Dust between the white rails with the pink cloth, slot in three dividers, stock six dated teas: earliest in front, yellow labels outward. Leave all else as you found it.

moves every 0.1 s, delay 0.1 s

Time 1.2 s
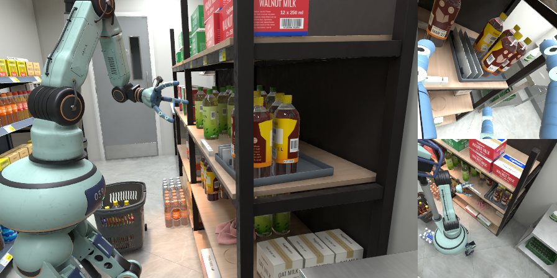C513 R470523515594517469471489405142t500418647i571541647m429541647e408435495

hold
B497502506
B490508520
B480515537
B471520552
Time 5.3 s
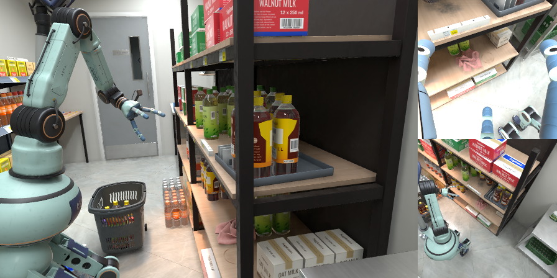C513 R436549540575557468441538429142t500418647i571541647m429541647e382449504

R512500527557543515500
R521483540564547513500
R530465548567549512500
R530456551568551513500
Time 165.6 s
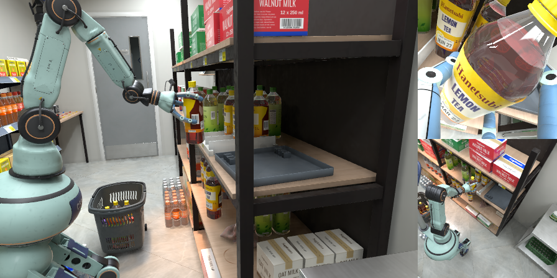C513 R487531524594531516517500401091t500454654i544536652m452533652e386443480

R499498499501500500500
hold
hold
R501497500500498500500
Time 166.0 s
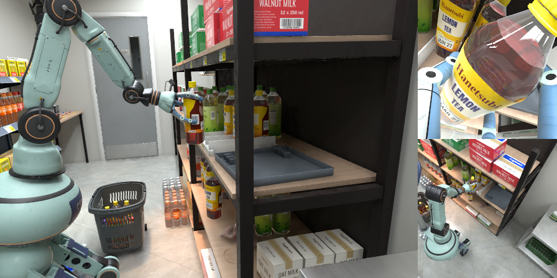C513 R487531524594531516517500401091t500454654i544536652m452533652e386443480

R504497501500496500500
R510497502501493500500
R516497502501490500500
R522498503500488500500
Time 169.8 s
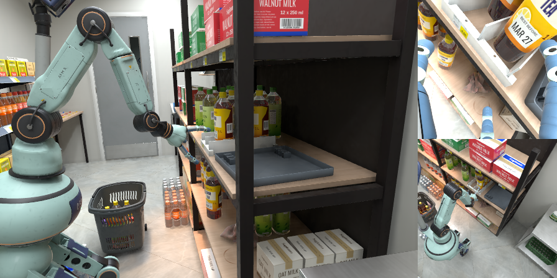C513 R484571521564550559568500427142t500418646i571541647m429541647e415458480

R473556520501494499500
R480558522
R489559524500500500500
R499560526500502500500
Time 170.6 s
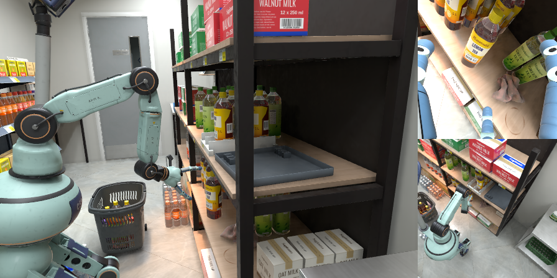C513 R475621543560548564573500431142t500418646i571541647m429541647e442505502

R530548529505500495500
R530544527506500494500
R526535523507500494500
R519524516506500495500
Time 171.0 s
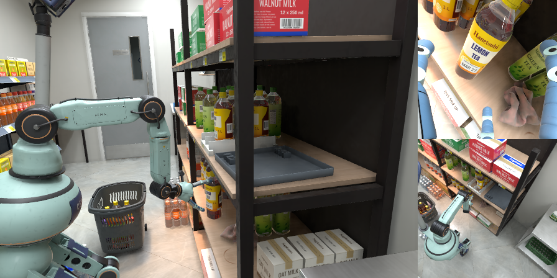C513 R488642556564538567573500431142t500418646i571541647m429541647e443532508

R512514509503500497500
R506505504501500498500
hold
hold
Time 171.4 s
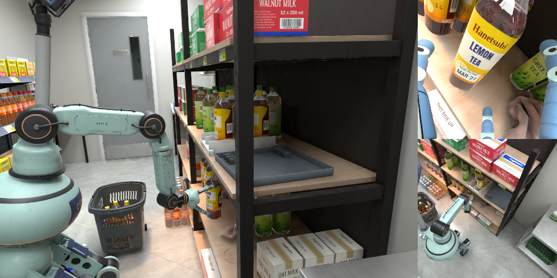C513 R494649561565531569573500432142t500418646i571541647m429541647e442544509

R503500503
R506500507
R510500513
R514500518
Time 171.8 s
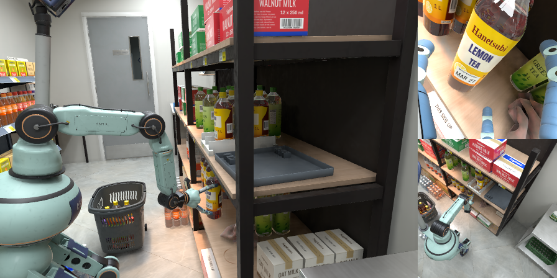C513 R495649562565531569573500431142t500418646i571541647m429541647e442545509

R517500521
R517499520
R515500517
R513500513
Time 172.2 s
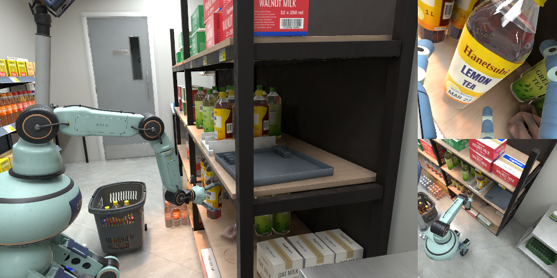C513 R502649571565531569573500431142t500418646i571541647m429541647e440547512

R509500509
R504499505
R501500503
R501500501
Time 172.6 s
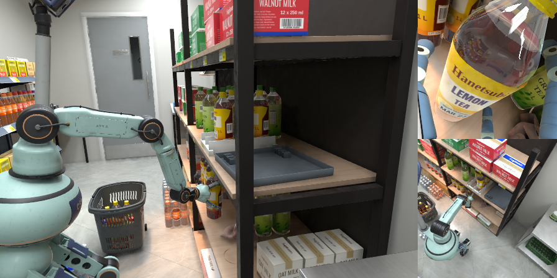C513 R506649575565531569573500431142t500418646i571541647m429541647e439549513

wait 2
Rt500504500i500500499m501499499
Rt500509503i492495503m510494503
Rt500528507i481489506m519489506
Rt500528506i481489505m519489505
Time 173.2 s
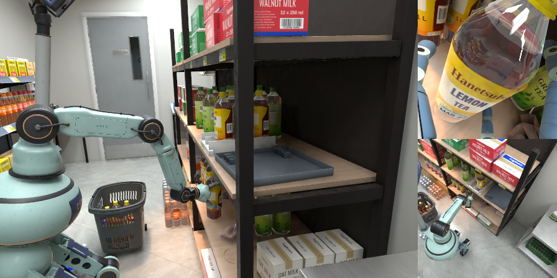C513 R506649575565531569573500431142t500421647i569540647m432539647e439549513

Rt500528504i481489504m519489503
Rt500528501i481489502m519489502
Rt500528500i481488501m519488501
Rt500528499i482487500m518486500
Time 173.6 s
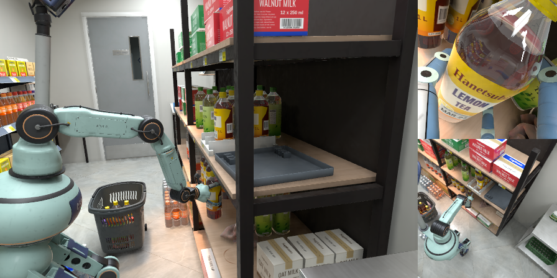C513 R506649575565531569573500431100t500445653i550530652m449531652e439549513

Rt500530498i485486500m514485500
Rt500532497i489486500m509485500
Rt500532497i492487501m507485500
Rt500532497i493487501m506485500
R501500499
R500497499
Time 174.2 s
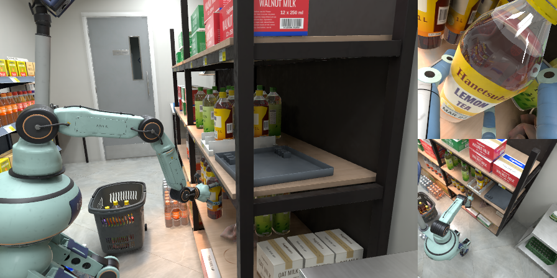C513 R506649575565531569573500432093t500447654i545530652m454532652e439549513

R498492498
R487485495500501500500
R473477491501502500500
R458469486501504500500
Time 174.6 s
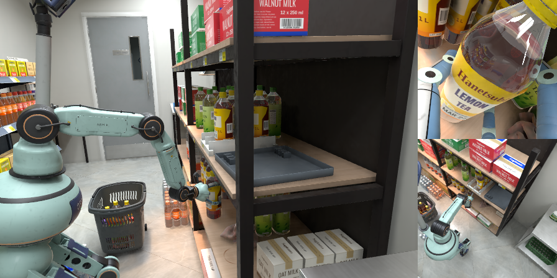C513 R504647574566532569572500431093t500448654i544532652m452532652e440545514

R450465483500505500500
R450461483500506500500
R453455483501506499500
R463446485501506499500
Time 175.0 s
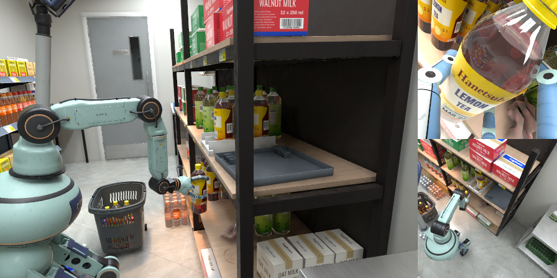C513 R483633567570532564567500426093t500448654i543532652m452532652e437527519

R474438487501507500500
R485432490501507499500
R493431492501507499500
R498432494501508500500
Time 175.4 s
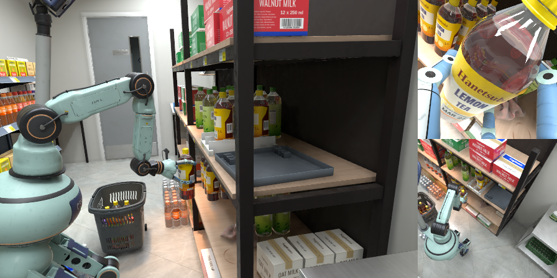C513 R471609561576531557560500420093t500448654i543532652m452532652e429503522

R501430495501508500500
R502430494500508499500
R502430493500509499500
R501430492501509500500
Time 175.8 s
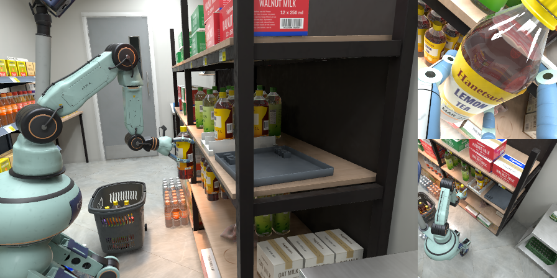C513 R471580558582531548551499414092t500448654i542532653m452532652e416475515

R501431490501509500500
R502431488501508499500
R505433485501508499500
R513444485501507500500
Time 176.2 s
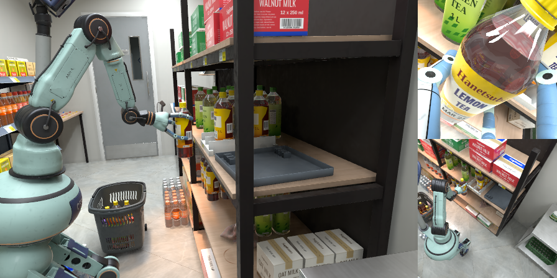C513 R472551553587531537539500408092t500448654i542532653m452532652e398453499

R521456487500505500500
R521474492500503500500
R517487496
R508495499
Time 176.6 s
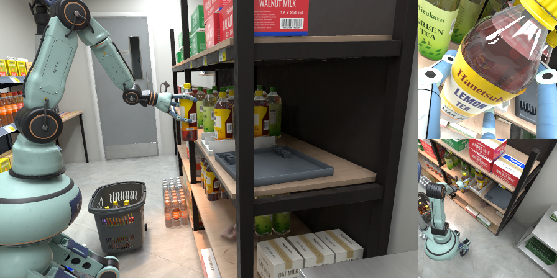C513 R479533547590531530532499405092t500448654i542531653m452532652e389445487

hold
hold
hold
R504498500501501500500
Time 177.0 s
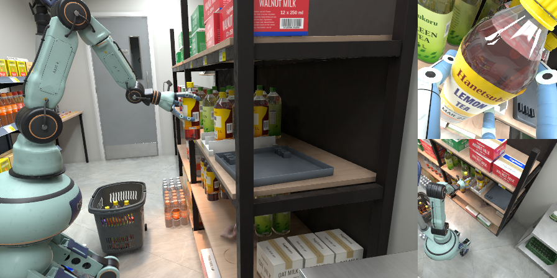C513 R482532547590531530532500405092t500448654i542531653m452532652e389445487

R510497500
R517497501
R523499502500501500500
R527500503
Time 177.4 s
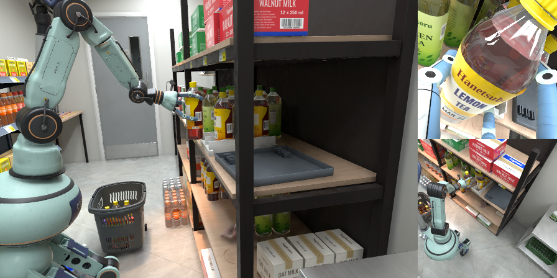C513 R486532548590531529531500405092t500448654i542531653m452532652e391446488

R526501505
R525500505
R522501505501501500500
R520502504
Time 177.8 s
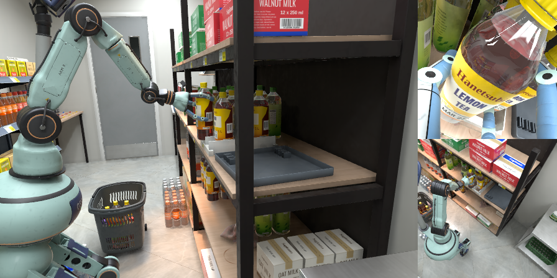C513 R498533550591531528530500405092t500448654i542531653m452532652e398450491

R519502504
R517502504
R515503503
R509507502
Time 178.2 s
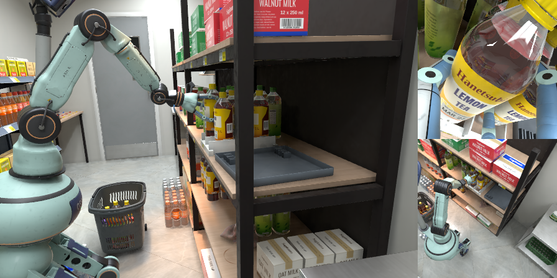C513 R507535552591531528529500404092t500448654i542531653m452532652e403454494

R503511501
R499511500
R498509499
R499507499
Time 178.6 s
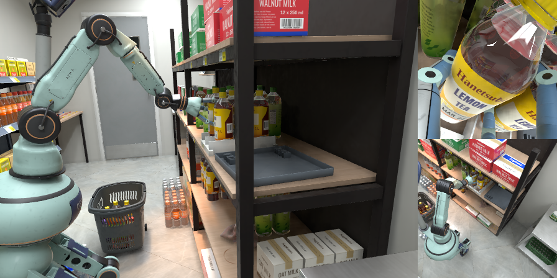C513 R510540552591531528529500404092t500448654i542531653m452532652e407457497

R499505499
R499502500
R499500500
hold
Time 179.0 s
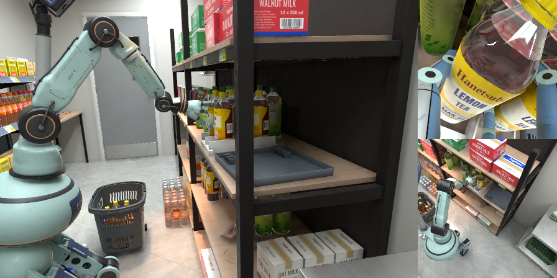C513 R510543552591531528529500404092t500448654i542531653m452532652e409459498

R499500499
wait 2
R500502500500500500500t500523499i494493501m507489501
Rt500508500i499496500m502496500
Rt500499499i501500500m499500500
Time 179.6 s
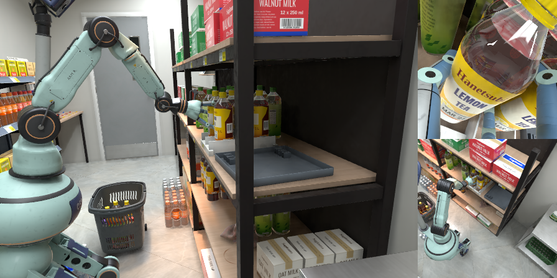C513 R510543552591530528529500404092t500448654i542532653m452532652e409459498

R500501499t500497499i502500501m497501501
R499501497t500496498i502501501m496501501
R495500495t500493493i515505499m485505498
R488500494t500481489i523508495m484506496
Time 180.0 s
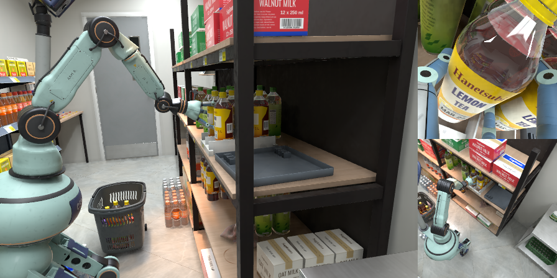C513 R509544552591531528529500404101t500442653i546533653m450534653e409459498

R481499493500500501500t500465487i528510491m484505495
R476497491499501503500t500475495i524509490m490504496
R473494490498502505500t500489501i518508490m493502497
R467492488498502507500t500505505i506503496
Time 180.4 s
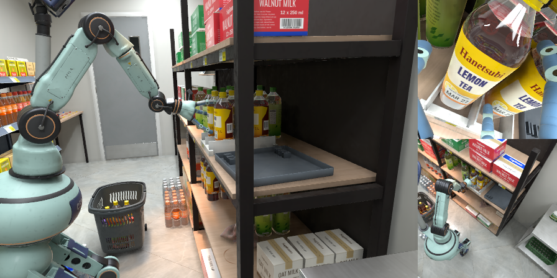C513 R502543549591533527529500404142t500412641i572541647m433539648e404455496

R459492486498502509500i496499502
R450493483497502510500t500505502i492497504
R445494483497502509500i493497504
R446495484498502508500
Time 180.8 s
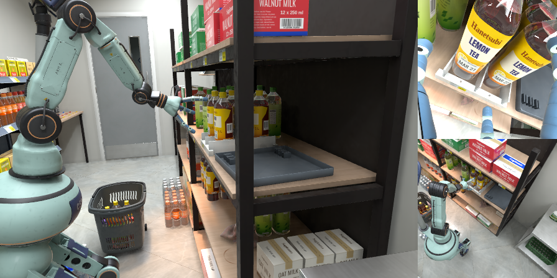C513 R484540543587544523526500403142t500417646i575543645m430540647e391446487

R452497486498502506500i498499501
R465498490499501504500
R480499495499500503500
R492500498
